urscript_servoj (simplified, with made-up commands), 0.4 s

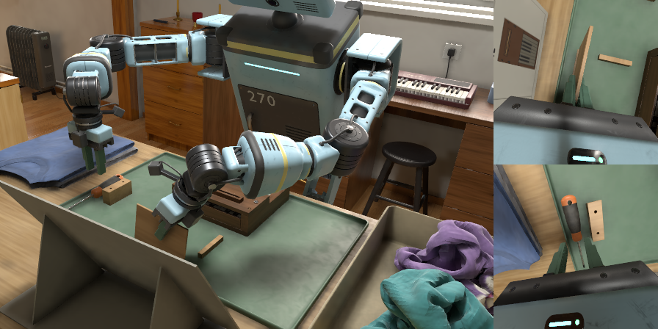R joints 113 45 -91 87 90 -89 -138, 553 -285 92, -6 0 -100, 0 100 0, 32. L joints 101 13 -73 54 92 -71 -56, 653 30 74, 6 -50 -87, -100 -1 -6, 4. Torso joints 417. Base. Camera 1267 585 649, -77 -45 -44, -53 85 5
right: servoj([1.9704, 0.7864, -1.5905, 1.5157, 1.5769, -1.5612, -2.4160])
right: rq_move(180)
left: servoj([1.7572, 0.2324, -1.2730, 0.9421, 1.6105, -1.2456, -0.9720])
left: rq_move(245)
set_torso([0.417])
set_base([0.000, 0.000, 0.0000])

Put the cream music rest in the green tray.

left: servoj([1.7538, 0.2411, -1.2713, 0.9619, 1.6085, -1.2444, -0.9612])
left: rq_move(255)
